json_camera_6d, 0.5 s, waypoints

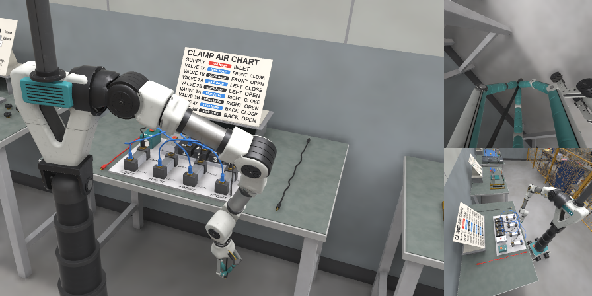R 16 468 1677, 8 71 70, -99 11 0, 3, tips 0 -8 200, 7 4 199, -7 5 200. Base. Camera 1803, 5 -87 -48
{"arm": {"position": [0.016, 0.468, 1.677], "rotation": [0.077, 0.696, -0.714, -0.994, 0.110, 0.000], "gripper": 0.003, "thumb": [0.000, -0.008, 0.200], "index": [0.007, 0.004, 0.199], "middle": [-0.007, 0.005, 0.200]}, "base": [0.000, 0.000, 0.000]}

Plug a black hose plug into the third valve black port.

{"arm": {"position": [0.032, 0.324, 1.558], "rotation": [0.125, 0.518, -0.846, -0.991, 0.029, -0.129], "gripper": 0.000, "thumb": [0.000, 0.002, 0.196], "index": [-0.002, -0.001, 0.196], "middle": [0.003, -0.002, 0.195]}, "base": [0.000, 0.000, 0.000]}
